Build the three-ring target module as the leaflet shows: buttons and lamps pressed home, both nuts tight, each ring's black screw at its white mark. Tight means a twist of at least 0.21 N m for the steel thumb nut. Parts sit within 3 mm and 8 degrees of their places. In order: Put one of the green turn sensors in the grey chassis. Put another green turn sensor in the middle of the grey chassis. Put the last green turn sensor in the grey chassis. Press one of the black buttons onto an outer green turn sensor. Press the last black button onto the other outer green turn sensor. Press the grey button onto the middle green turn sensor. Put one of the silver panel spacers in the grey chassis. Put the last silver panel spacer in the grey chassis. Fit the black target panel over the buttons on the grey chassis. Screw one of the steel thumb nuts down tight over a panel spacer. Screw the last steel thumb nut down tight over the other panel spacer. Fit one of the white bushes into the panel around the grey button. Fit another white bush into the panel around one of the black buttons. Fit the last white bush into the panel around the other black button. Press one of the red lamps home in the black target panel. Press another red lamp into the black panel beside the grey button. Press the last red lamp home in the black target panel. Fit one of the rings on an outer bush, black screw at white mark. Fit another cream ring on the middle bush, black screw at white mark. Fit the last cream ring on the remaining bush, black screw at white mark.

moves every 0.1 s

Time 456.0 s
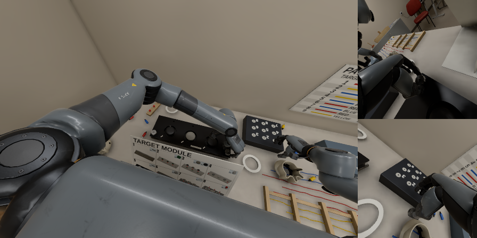C557 R620647296498600503530498595052t517512624i527581624m506581625r487540567e622539207 L563658297498600499431499572014t516475623i525434625m506456566r487459558e470571321 E517557

L499501499500525501500t502490498m500499498
L500501499500524500500r500499499
L500501499500524500500m500499499
L499501500500524500500
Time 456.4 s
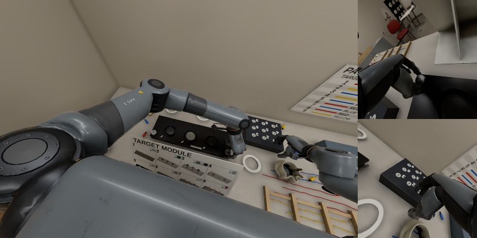C557 R620647296498600503530498595052t517512624i527581624m506581625r487540567e622539207 L563658297498600500462499593014t516475623i525434625m506455564r487458557e477576317 E517557

L499501500500524501500e524500487
L499501500501524501500
L499501500501524501500
L499501500500523500500
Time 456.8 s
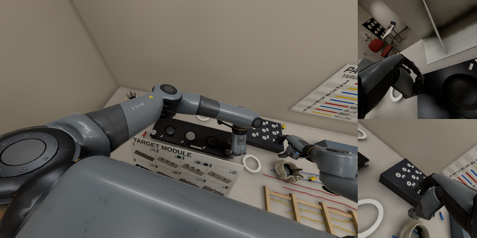C557 R620646296498600503530498595052t517512624i527581624m506581625r487540567e622539207 L563657297497600501493499600014t516475623i525434625m506455563r486458556e487576310 E517557

L499501500500523500500
L499501500501524500500
L499501500501521501500
L499501500501516501500e517496484
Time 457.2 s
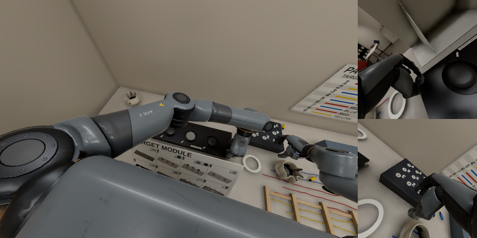C557 R620646296498600503530498595052t517512624i527581624m506581625r487540567e622539207 L563657296498600501532500595014t516475623i525434625m506455563r486458556e496576302 E517557

L499501501501509500500
hold
L499501501501501500500
hold
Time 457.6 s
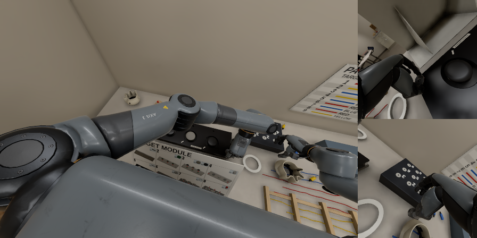C557 R620646296498600503530498595052t517512624i527581624m506581625r487540567e622539207 L563657296498600501540499592014t516475623i525434625m506455563r486458556e499575300 E517557

L500500500500500500500
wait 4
Lt501494499i499506499
Lt500501500i500501500
Li500499500
Lt500502500i500498500
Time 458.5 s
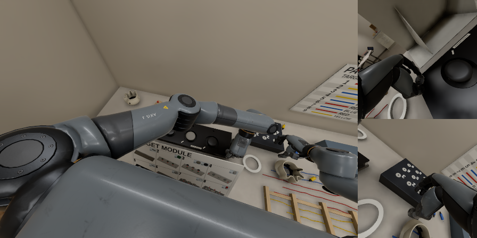C557 R620646296498600503530498595052t517512624i527581624m506581625r487540567e622539207 L563657296498600501540500592016t516476623i525433625m506455563r486458556e499575300 E517557

Lt500502500i500498500
Lt500503500i500497500
Lt501504500i501495500m500501504r500501504
Lt501503500m500500506r500501505
Lm500500506r500501505
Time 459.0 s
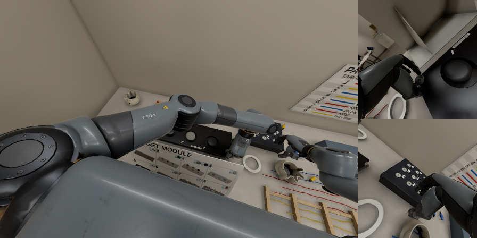C557 R620646296498600503530498595052t517512624i527581624m506581625r487540567e622539207 L563657296498600501540499592023t516481623i526427625m506456567r487459560e499575300 E517557

Lm500500506r500501506
L500500501500496500500m500500505r500501505
L500500502501489500500m500501504
L500500503501481500500m500500503r500500502
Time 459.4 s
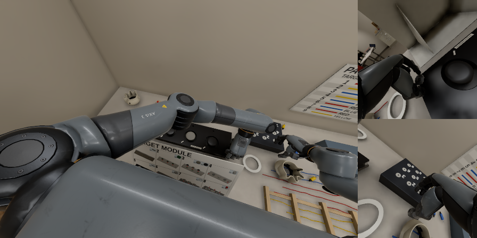C557 R620646296498600503530498595052t517512624i527581624m506581625r487540567e622539207 L563657296498600502533499594024t517481623i526426625m506456573r487460566e497575302 E517557

L500500503500475500500
L499500502499471500500e473499523
L500500501500469500500
L500500501500469500500
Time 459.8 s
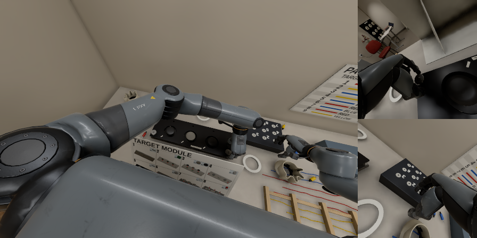C557 R620647296498600503530498595052t517512624i527581624m506581625r487540567e622539207 L563658297497600501491498600024t517481623i526426625m506456575r487460567e486575311 E517557

L500500501499470499500
L499500502500470499500e473494518
L499500501500469500500
L499500501500470500500
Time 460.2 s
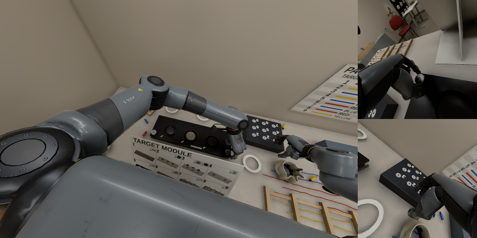C557 R620646296498600503530498595052t517512624i527581624m506581625r487540567e622539207 L563657298496600500447498585024t517481623i526426625m506456575r487460567e474573319 E517557

L500500501500470499500e484482512
L500501501500470499500
L499501501500473500500
L498500500500476500500e489495505
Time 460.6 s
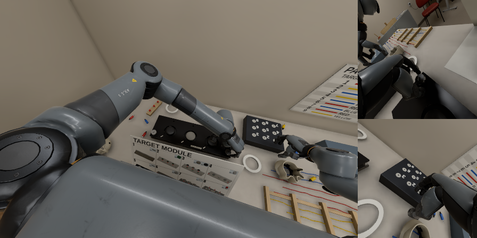C557 R620646296498600503530498595052t517512624i527581624m506581625r487540567e622539207 L563658298497600499416498554024t517481623i526426625m506456575r487460567e470564323 E517557

L499500499500479499500
L499500499499483499500
L499499500500490499500
L500500501500496500500
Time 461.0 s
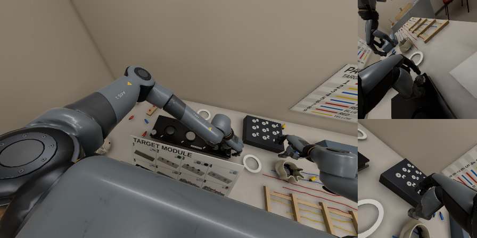C557 R620646296498600503530498595052t517512624i527581624m506581625r487540567e622539207 L562657297498600497406499533024t517481623i526426625m506456575r487460567e463570324 E517557

hold
hold
Lt500498500i500504500
L499500500t500495500i499506500
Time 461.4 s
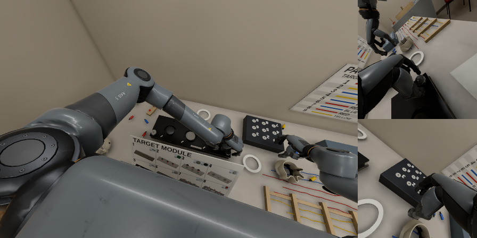C557 R620646296498600503530498595052t517512624i527581624m506581625r487540567e622539207 L562657298498600497405499531023t517481623i526427625m506456575r487460567e463570324 E517557

Li499506499
Lt500496500i499505499
Lt500497500i500501500
Lt501495499i500506499
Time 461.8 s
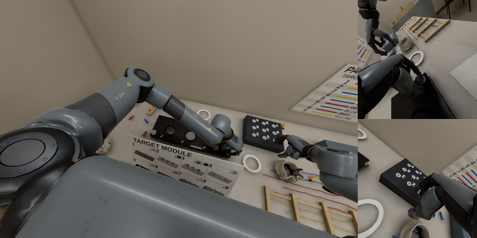C557 R620646296498600503530498595052t517512624i527581624m506581625r487540567e622539207 L562657298498600497405499531017t517477624i525432625m506456575r487460567e463570324 E517557

Lt502481495i499519494m500500497r500500498
Lt503469489i497531486r500500497
L500500500500501500500m500500497
L500499500501506500500i498529488m500500497r500500497
L501499501501511500500t506474491i498526489m500500497r500500497
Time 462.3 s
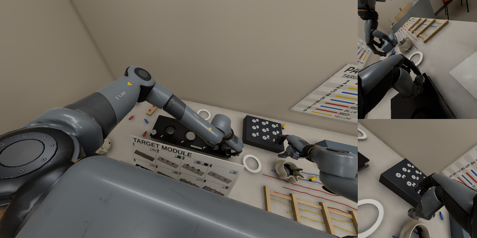C557 R620646296498600503530498595052t517512624i527581624m506581625r487540567e622539207 L562657297498600498406499535013t514474623i525434624m506456571r487460563e464569324 E517557

L501499502500517500500t506477493i498524491m500500497e518481500
L501499502500521500500t506481495i499520493m500500497r500500497
L501499501500523500500t504485496i499517494m500500497
L501499501500525500500t503487497i499514496m500500497r500499497
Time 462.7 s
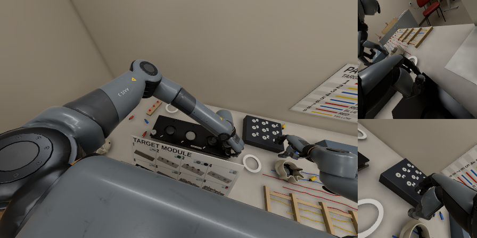C557 R620646296498600503530497595052t517512624i527581624m506581625r487540567e622539207 L563657298498600499420499560014t517475623i525434625m506456567r487460560e470565323 E517557

L500500500500525500500t501489498i499512497m500500497
L500500500500524500500t500490498i499511497m500500497r500499498
L500500500500524500500m500499498r500499498
L500500500500524501500t500491498
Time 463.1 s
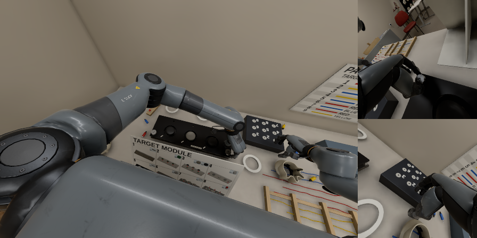C557 R620646296498600503530498595052t517512624i527581624m506581625r487540567e622539207 L563657297498600500448499585014t517475623i525433625m506455564r487458557e474573319 E517557

L500500500500524501500r500499499
L500500500500524500500t501490498i499513496e523503487
L499500500500525500500
L499500500500525500500t501489498i499514496
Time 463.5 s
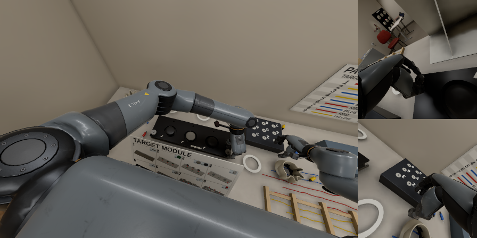C557 R620646296498600503530498595052t517512624i527581624m506581625r487540567e622539207 L563658297498600500482499598014t517475623i525433625m506455564r486457556e483575314 E517557

L499500500500524501500
L499499501501524501500
L500499501501524500500
L500500500500523500500
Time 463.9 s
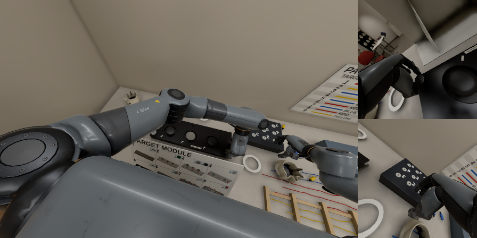C557 R620646296498600503530498595052t517512624i527581624m506581625r487540567e622539207 L563658297498600501519499598014t516474623i525433625m506455564r486457556e493576306 E517557

L500500500500519500500t502491498i499512497
L500500501501514500500t501492498
L500500501501508500500t501493498i499511497
Li499511497
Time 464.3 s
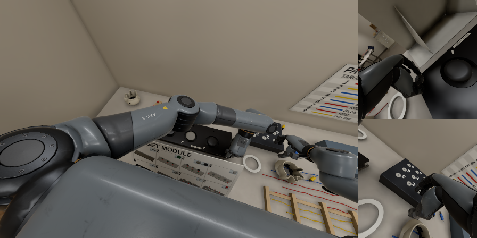C557 R620646296498600503530498595052t517512624i527581624m506581625r487540567e622539207 L563658296498600501540499592014t517474623i525432625m506455564r486457556e499576300 E517557

Lt501494499
Lt501492498i499512496
Lt501494499i499510498
Lt501498499i500503499
Lt500501500i500499500
Lt500502500i500499500
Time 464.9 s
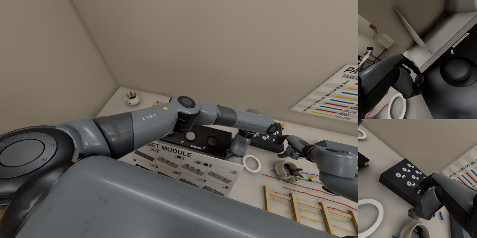C557 R620646296498600503530498595052t517512624i527581624m506581625r487540567e622539207 L563658296498600502540499592016t517475623i526430625m506455564r486457556e499576299 E517557

Lt500502500i500499500
Lt500503500i500499500
Lt500505500i500495500m500501502r500501502
Lm500501505r500501505
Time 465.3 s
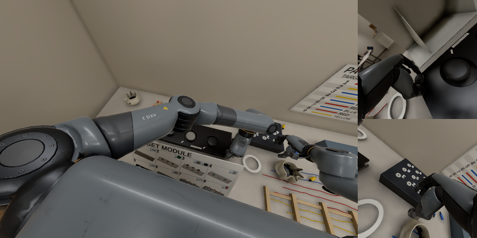C557 R620646296498600503530498595052t517512624i527581624m506581625r487540567e622539207 L563658296498600502540499592020t517478623i526428625m506455564r486458557e499576299 E517557

Li500497499m500500506r500503506
Li500500499m500500506r500502506
L499500500500499500500i500501500m500500506r500501505
L499500500500493501500m500501505r500500504
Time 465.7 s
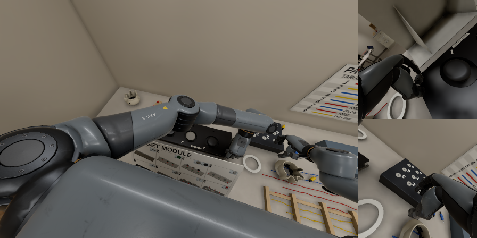C557 R620646296498600503530498595052t517512624i527581624m506581625r487540567e622539207 L563658297498600502538499593023t517481623i526426625m506456573r487460565e498576300 E517557

L500499500500485501500
L500499501500477500500
L499500501500472499500
L499500501500470499500e470500524
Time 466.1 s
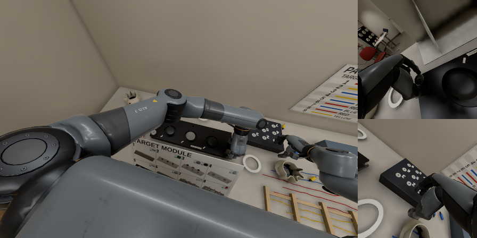C557 R620646296498600503530498595052t517512624i527581624m506581625r487540567e622539207 L563658297497600502508499600023t517481623i526426625m506456575r487460566e489577308 E517557

L500500501500470500500
L500500501499470500500
L500500501499469499500e470497519
L499500502500469499500
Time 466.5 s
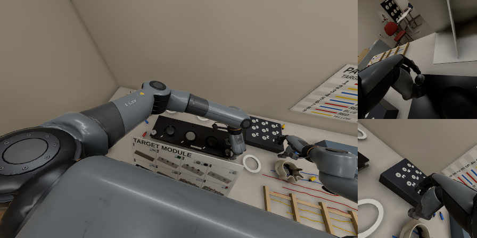C557 R620647296498600503530498595052t517512624i527581624m506581625r487540567e622539207 L563658297497600500457499590023t517481623i526426625m506456575r487460566e477576316 E517557

L499500502500470500500
L499500501500470500500
L499500501500470499500e484483512
L499500502500470499500e488482510
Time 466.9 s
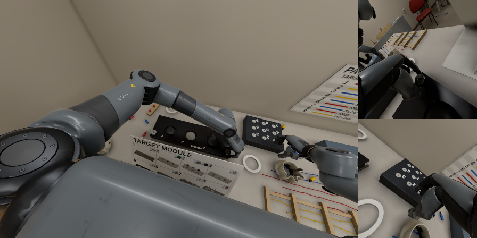C557 R620646296498600503530498595052t517512624i527581624m506581625r487540567e622539207 L562658298497600499421499561023t517481623i526426625m506456575r487460566e468571322 E517557

L499500501500471500500e483500505
L499500500500476500500
L499500499500481499500
L499500500500489499500
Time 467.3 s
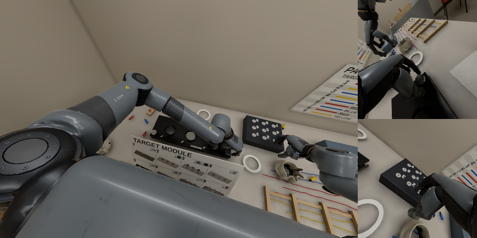C557 R620646296498600503530498595052t517512624i527581624m506581625r487540567e622539207 L562657298498600497405499532023t517481623i526426625m506456575r487460566e461574323 E517557

hold
hold
Lt500499501i500503500
Lt500496501i499506500
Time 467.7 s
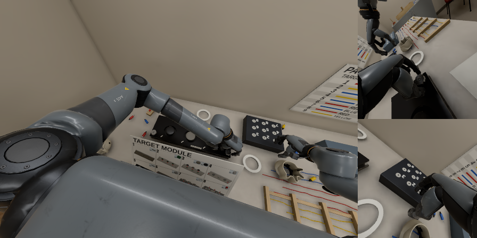C557 R620646296498600503530498595052t517512624i527581624m506581625r487540567e622539207 L562658298498600498405499531022t517480624i526428625m506456575r487460566e459575322 E517557

hold
Lt500495500i499505500
L500500500t500497499i499504499
Lt501490498i499512497m500500498r500499499
